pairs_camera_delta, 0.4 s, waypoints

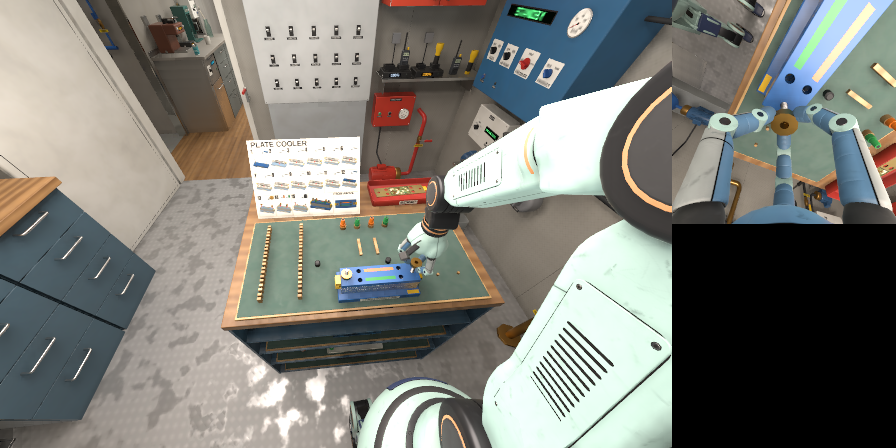R 225 109 627, 0 66 75, -13 -74 66, 23, tips 0 -19 146, 17 10 145, -17 10 146. Base. Head -5 49. Camera 680, 0 -66 -75

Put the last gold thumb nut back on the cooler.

position x=+1 y=+9 z=+9 rotation rx=+0.0 ry=-29.5 rz=-33.5 grip=-14 thumb thumb_x=+0 thumb_y=+15 thumb_z=-7 index index_x=-17 index_y=-11 index_z=-10 middle middle_x=+20 middle_y=-12 middle_z=-11 | base forward=+0 left=+0 turn_left=+0.0
